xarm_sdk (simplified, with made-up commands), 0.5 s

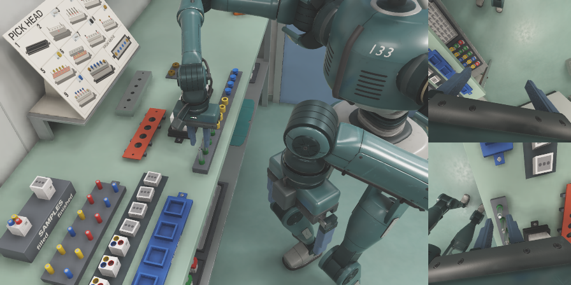R 436 -185 93, 0 0 -100, 71 -71 0, 28. L 465 229 265, 0 0 -100, 0 100 0, 110. Base. Camera 745 491 822, -33 -63 -70, -86 51 -6
right.set_servo_cartesian([435.9, -185.4, 93.5, -179.8, 0.1, 45.1])
right.set_gripper_position(214)
left.set_servo_cartesian([465.4, 229.3, 264.8, -180.0, 0.0, -179.9])
left.set_gripper_position(850)
base.move(0.0, 0.0, 0.0)

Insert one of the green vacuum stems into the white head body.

right.set_servo_cartesian([439.2, -183.1, 53.5, -179.8, 0.1, 45.2])
left.set_servo_cartesian([465.5, 229.4, 264.6, -180.0, 0.0, -179.9])
base.move(-0.1, -0.1, 0.0)
